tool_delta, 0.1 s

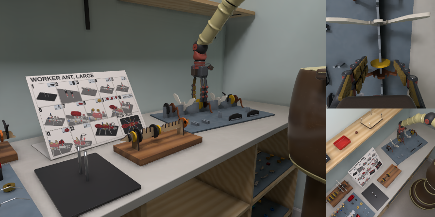R 201 241 1323, 0 100 0, -52 0 85, 70. Base. Camera 338, 0 23 97, 100 0 0

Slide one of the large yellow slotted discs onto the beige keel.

R500500506 B500500500
